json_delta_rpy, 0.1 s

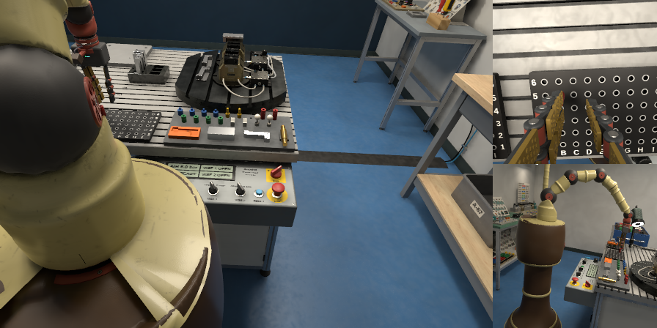R 717 123 993, 0 0 -100, -23 -97 0, 30. Base. Camera -250 -154 1505, 72 -18 -67, -20 -98 4

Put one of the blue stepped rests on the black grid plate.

{"arm": {"position": {"x": -2.2, "y": -22.3, "z": -0.3}}}
